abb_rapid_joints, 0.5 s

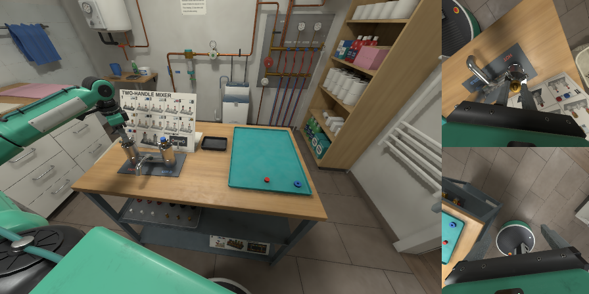R joints 103 82 -81 122 -77 107 -103, 420 -421 1042, 0 0 -100, -57 -82 0, 110. L joints 58 87 -46 99 91 -101 162, 468 595 976, 0 0 -100, 49 87 0, 24. Torso joints 557. Base. Camera 133 30 1357, 71 26 -65, 35 -94 0
T_ROB_R: MoveAbsJ [103.0,82.0,-81.2,121.9,-76.6,107.0,-103.1], vmax, fine, tool0;
T_ROB_R: g_MoveTo 110.0;
T_ROB_L: MoveAbsJ [57.8,87.2,-46.3,99.4,90.5,-101.5,162.3], vmax, fine, tool0;
T_ROB_L: g_MoveTo 24.4;
Set_torso [557.3];
Set_base [0.0,0.0,0.0];

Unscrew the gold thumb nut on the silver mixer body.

T_ROB_L: MoveAbsJ [57.2,87.2,-45.8,99.1,90.4,-101.6,139.9], vmax, fine, tool0;
T_ROB_L: g_MoveTo 38.4;
Set_base [-0.1,0.0,0.0];
